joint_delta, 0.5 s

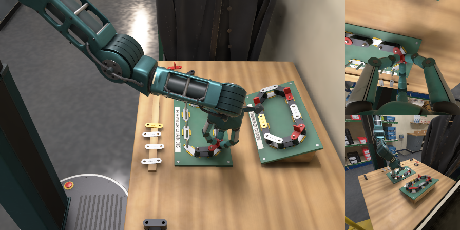R joints 21 40 46 42 -90 90, 567 -106 72, -4 6 -100, -37 -93 -4, 14, tips 0 -15 152, 13 7 153, -13 8 153. Torso joints 805. Base. Camera 398 -681 752, 4 71 -70, 100 -5 1

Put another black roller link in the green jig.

R500493537500477520501t500500500i500500500m501500500 B500500500
